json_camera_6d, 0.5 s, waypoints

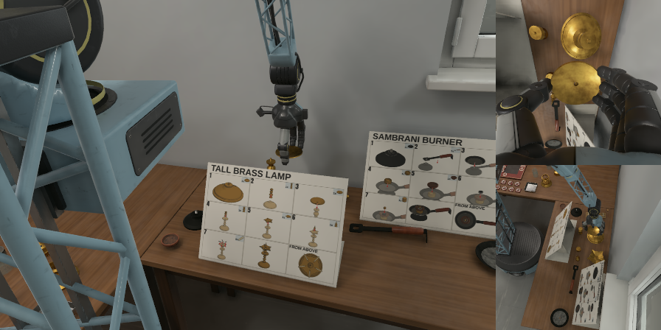R 142 -54 1229, 10 83 55, 32 -55 77, 85, tips 0 -58 176, 30 41 178, 0 50 178, -30 40 178. Camera 805, -7 -86 -50
{"arm": {"position": [0.142, -0.054, 1.229], "rotation": [-0.941, -0.097, 0.323, 0.321, -0.552, 0.769], "gripper": 0.085, "thumb": [0.000, -0.058, 0.176], "index": [0.030, 0.041, 0.178], "middle": [0.000, 0.050, 0.178], "ring": [-0.030, 0.040, 0.178]}}

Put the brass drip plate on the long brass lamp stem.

{"arm": {"position": [0.089, -0.066, 1.273], "rotation": [-0.942, -0.100, 0.322, 0.320, -0.561, 0.763], "gripper": 0.070, "thumb": [0.000, -0.042, 0.175], "index": [0.030, 0.031, 0.176], "middle": [0.000, 0.040, 0.177], "ring": [-0.030, 0.030, 0.177]}}
